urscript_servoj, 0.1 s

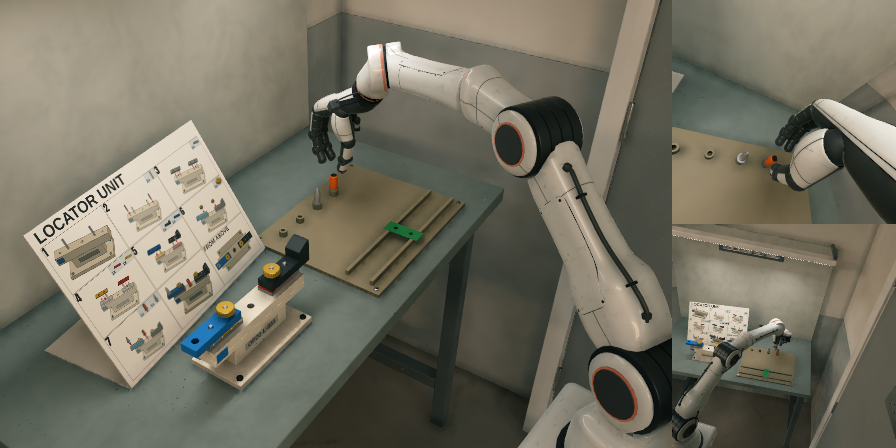R joints 22 44 58 -4 47 -26, 833 -271 100, 1 0 -100, 97 -23 1, 34, tips 21 39 177, 34 94 178, 9 94 177, -14 57 94, -30 56 84. Torso joints 455. Camera -33 748 882, 52 -62 -58, -76 -65 0
servoj([0.3903, 0.7755, 1.0117, -0.0615, 0.8226, -0.4562])
rq_move(191)
set_thumb([0.021, 0.039, 0.177])
set_index([0.034, 0.094, 0.178])
set_middle([0.009, 0.094, 0.177])
set_ring([-0.014, 0.057, 0.094])
set_little([-0.030, 0.056, 0.084])
set_torso([0.455])

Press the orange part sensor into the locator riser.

servoj([0.3997, 0.8052, 1.0149, -0.0305, 0.7692, -0.4628])
rq_move(192)
set_thumb([0.022, 0.040, 0.176])
